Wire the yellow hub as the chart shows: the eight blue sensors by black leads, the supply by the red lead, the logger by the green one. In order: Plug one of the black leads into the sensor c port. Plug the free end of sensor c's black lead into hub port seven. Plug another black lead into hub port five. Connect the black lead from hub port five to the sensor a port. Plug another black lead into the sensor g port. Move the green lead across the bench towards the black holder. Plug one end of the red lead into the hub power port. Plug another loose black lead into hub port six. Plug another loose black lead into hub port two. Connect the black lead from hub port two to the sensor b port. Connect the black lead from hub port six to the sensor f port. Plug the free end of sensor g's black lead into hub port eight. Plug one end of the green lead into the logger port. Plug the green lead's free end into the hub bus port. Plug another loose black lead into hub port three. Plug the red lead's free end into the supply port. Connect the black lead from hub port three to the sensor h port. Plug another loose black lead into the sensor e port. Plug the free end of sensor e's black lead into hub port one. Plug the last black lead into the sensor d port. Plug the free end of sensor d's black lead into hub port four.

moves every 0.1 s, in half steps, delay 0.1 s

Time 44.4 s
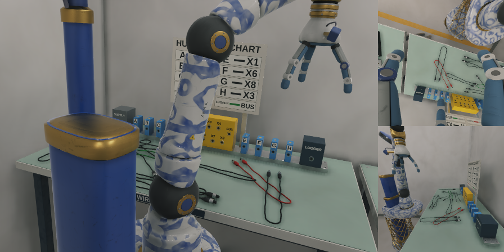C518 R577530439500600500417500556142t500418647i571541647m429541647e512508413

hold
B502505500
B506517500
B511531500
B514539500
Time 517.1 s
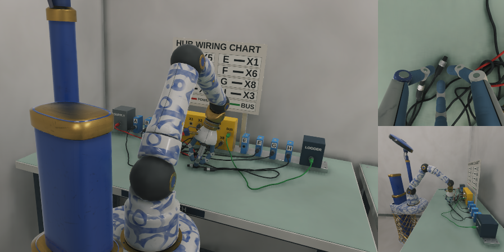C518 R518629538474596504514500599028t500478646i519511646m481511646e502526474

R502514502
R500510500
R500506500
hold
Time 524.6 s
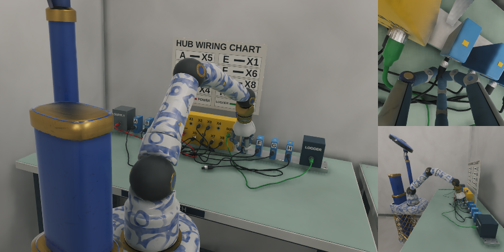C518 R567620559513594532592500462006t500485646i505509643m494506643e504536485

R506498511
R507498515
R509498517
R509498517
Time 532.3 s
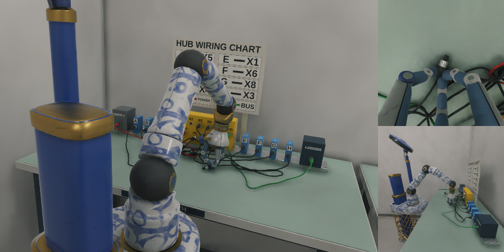C518 R533631537487599498485500599007t500484646i506508643m494507644e505529478

hold
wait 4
R500498500
R500494500
R500486500
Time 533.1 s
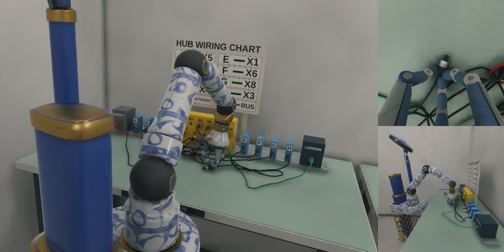C518 R533631537487599498485500599007t500484646i506508643m494507644e505529478

R500476500
R500464500
R500454500
R500450500
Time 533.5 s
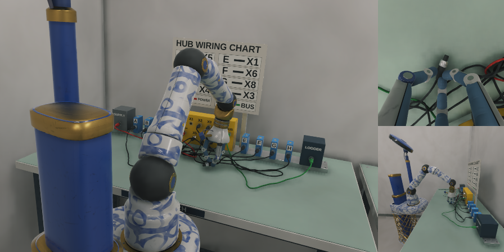C518 R533627537487599498485500599007t500484646i506508643m494507644e504528476

R500454500
R500462500
R502478500
hold
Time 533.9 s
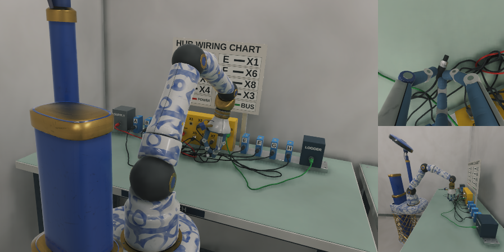C518 R533618537487599498485500599007t500484646i506508643m494507644e503525473

R500500500
hold
R498498500500502498500
R496492501500510498500
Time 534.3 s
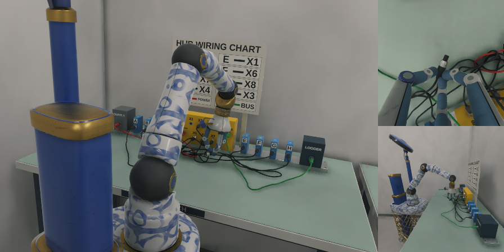C518 R533617537487599498485500599007t500484646i506508643m494507644e503525473

R492484503500520498500
R487474506501532496500
R479466510503544493500
R472456513505558493500
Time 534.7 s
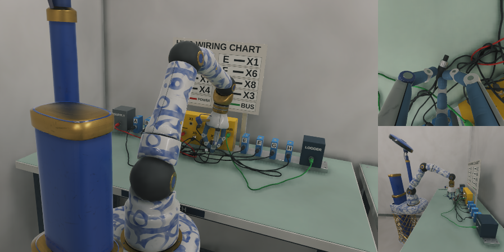C518 R531613538489599501502499600007t500484646i506508643m494507644e501524472

R469450518505568493500
R466448524505572495500
R463452531508574497500
R462458535510574498500
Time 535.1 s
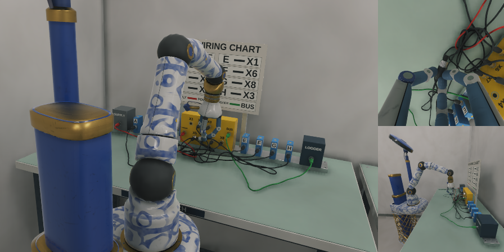C518 R524603542496600509549494587007t500484646i506508643m494507644e493519467

R460464540512576500500
R461472546513574502500
R460478550514574501500e461504511
R463486551515574503500e460508515
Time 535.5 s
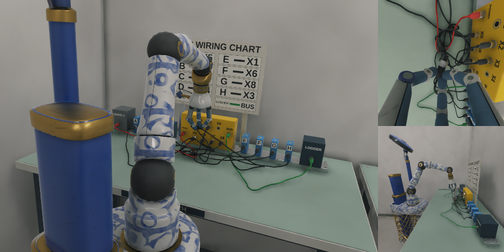C518 R517596551503598518587489548007t500484646i506508643m494507644e487518466

R463492553517574505500e463512519
R467502555518572507500e465516523
R470510556520572509500e464520525
R473522556522572510500
